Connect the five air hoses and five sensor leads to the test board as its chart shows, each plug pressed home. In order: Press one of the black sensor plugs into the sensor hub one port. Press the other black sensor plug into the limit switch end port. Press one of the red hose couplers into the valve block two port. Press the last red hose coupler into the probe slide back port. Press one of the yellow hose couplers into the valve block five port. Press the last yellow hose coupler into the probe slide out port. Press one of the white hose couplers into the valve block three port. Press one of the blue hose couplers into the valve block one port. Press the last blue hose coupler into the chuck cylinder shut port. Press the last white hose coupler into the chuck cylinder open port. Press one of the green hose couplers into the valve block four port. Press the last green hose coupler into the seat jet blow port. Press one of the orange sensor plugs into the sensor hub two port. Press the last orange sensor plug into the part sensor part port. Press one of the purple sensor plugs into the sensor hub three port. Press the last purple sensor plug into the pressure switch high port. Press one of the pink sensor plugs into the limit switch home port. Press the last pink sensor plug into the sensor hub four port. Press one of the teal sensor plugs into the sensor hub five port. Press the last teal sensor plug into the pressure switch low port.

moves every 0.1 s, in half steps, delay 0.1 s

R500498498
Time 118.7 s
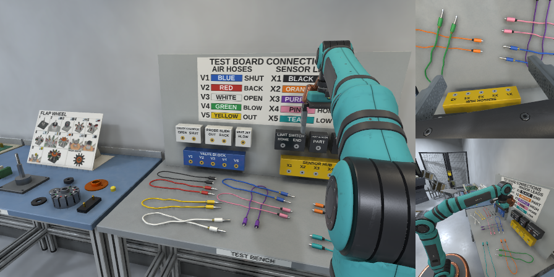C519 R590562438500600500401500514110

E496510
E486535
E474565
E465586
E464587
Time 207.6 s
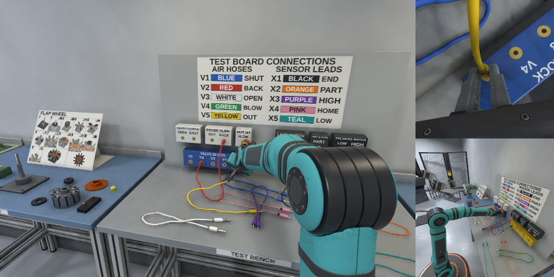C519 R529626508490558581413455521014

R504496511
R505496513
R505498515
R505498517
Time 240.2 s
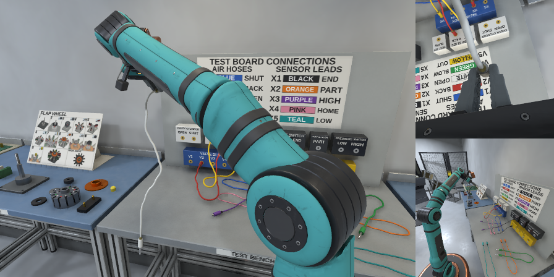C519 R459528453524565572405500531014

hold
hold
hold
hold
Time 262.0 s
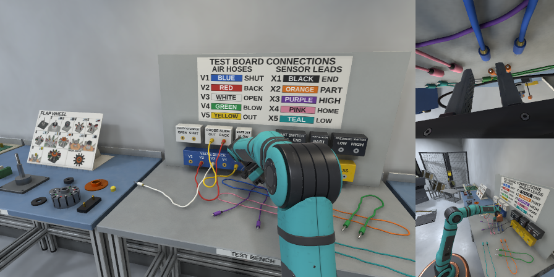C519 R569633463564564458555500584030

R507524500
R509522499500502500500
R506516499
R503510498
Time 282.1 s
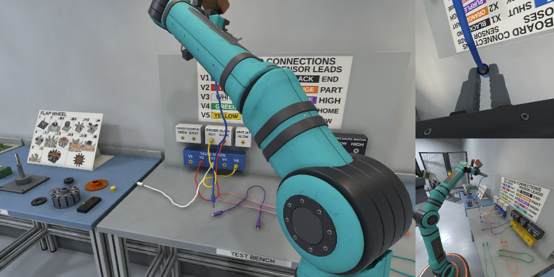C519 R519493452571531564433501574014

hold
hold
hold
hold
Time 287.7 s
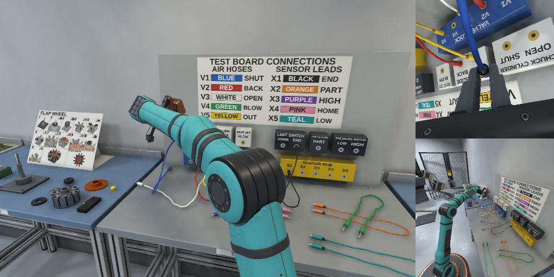C519 R474582502555558560426500567014

hold
hold
hold
hold
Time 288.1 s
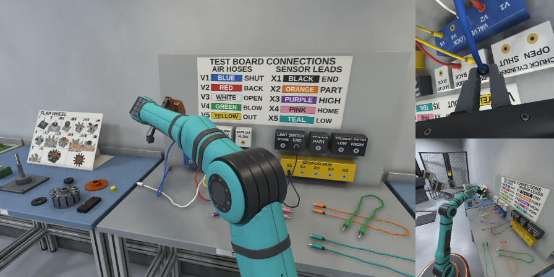C519 R474583502554559560426499567014

hold
hold
hold
hold
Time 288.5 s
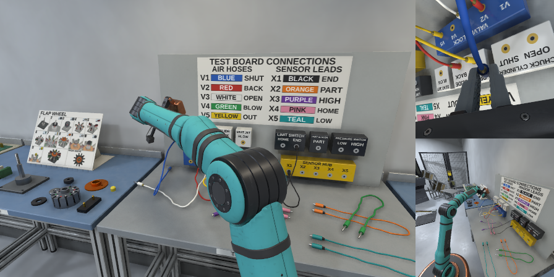C519 R474583502554559560426500567014

hold
hold
hold
hold
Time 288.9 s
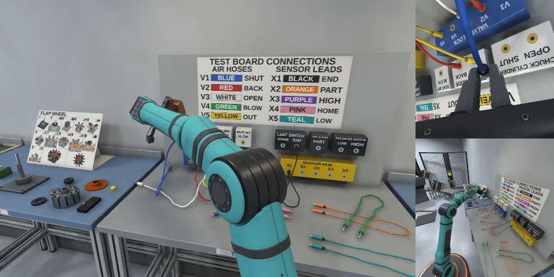C519 R474583502554559560426500567014

hold
hold
hold
hold
hold
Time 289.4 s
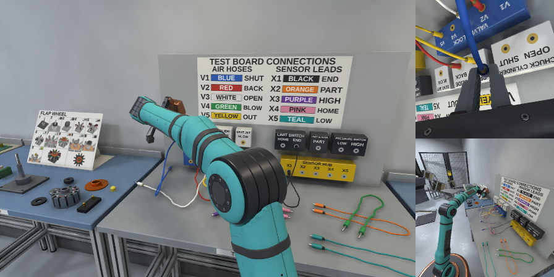C519 R474583502554559560426500567014

hold
hold
hold
R500508497500496500500
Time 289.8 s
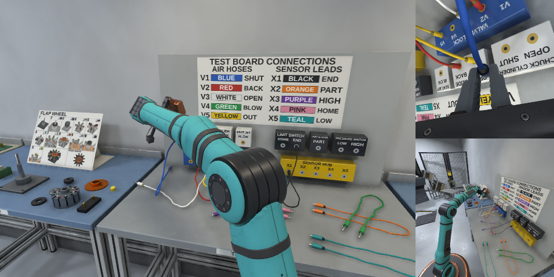C519 R474583502554559560426500567014

R497522497498492501500
R494542499497488503500
R492556503497484502500
R492572509497478502500
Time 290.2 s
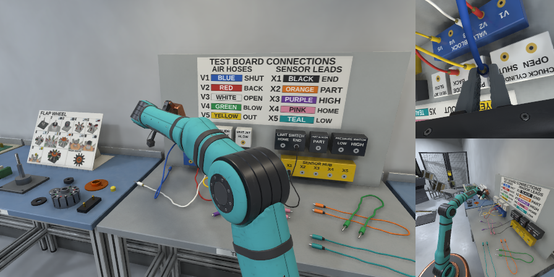C519 R473588502551560562422500563014

R493580510497474502500
R494584509498470504500
R495584508499468503500
R495582507499466503500
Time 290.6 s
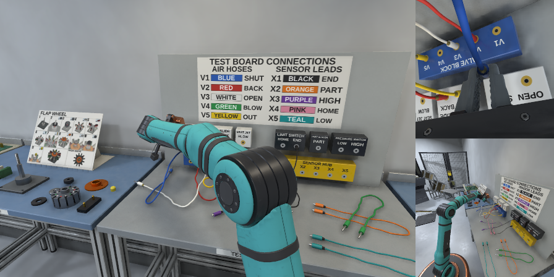C519 R471605505538561569412500548014

R494578510500466500500
R501574519500470500500
R508572527500474500500
R513560529501480502500
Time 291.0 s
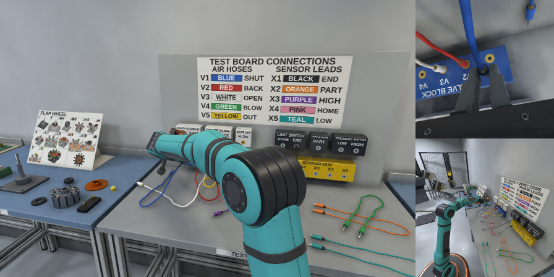C519 R471619508524561575405500530014

R513544525501486502500
R511520520
R508508517
R505500515
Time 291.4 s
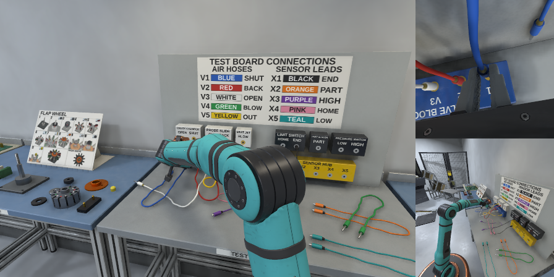C519 R473625512519561577403500525014

R505498513
R504496511
R504494509
R504494507
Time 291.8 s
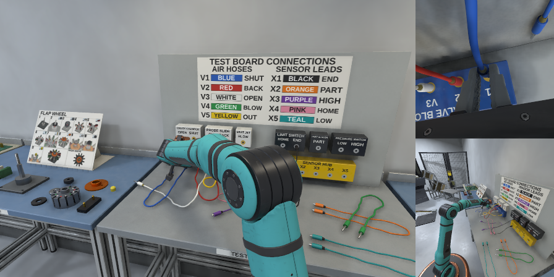C519 R473626515519561577403500524014

R505494505
R505494503
hold
hold
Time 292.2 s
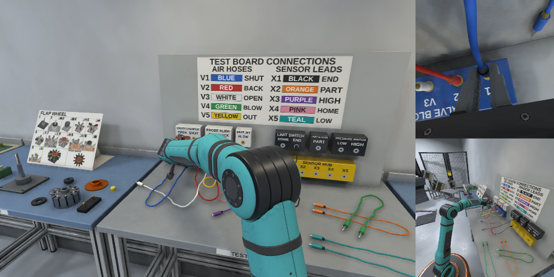C519 R474625516519561577403500525014

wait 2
R502498500
R502500502500498500500
R503500505
hold
R503498506
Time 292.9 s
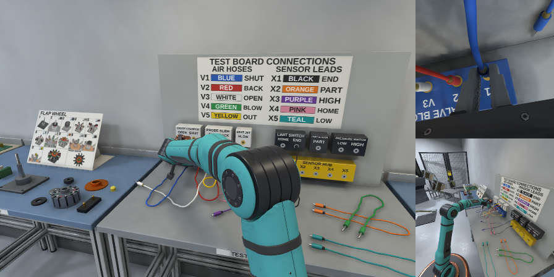C519 R474626517519561577403500524014

R503498506
R503498507
R504496509
R504496509
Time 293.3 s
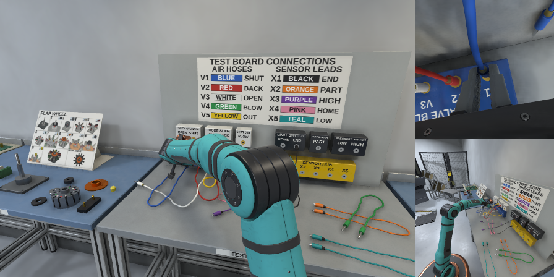C519 R474626519519561577403500524014

R504496511
R504496511
R506496511
R506496511
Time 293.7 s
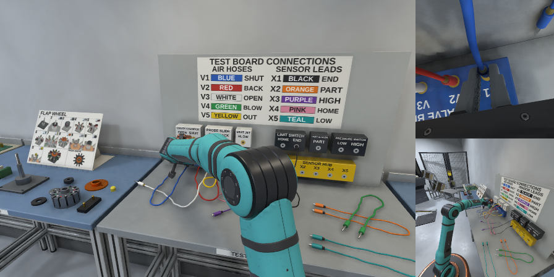C519 R475626521519562576403500524014

R506496511
R504496511
R506496511
R507496513
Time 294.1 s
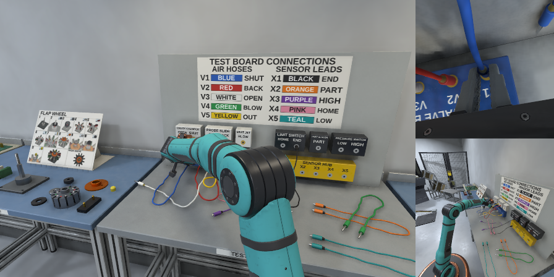C519 R475626522519562576403500524014

R507496515
R507496515
R506496511
R506496509
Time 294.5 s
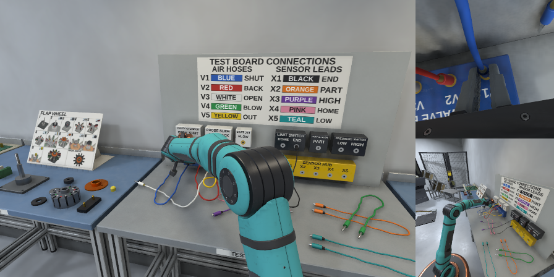C519 R476626524519562576403500524014

R506496509
R506496509
R506496509
R506496509
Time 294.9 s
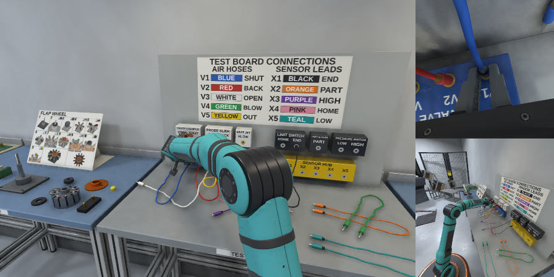C519 R476626525518562576403500524014

R506496511
R502496498500500500500
R502496498502500500500
hold
hold
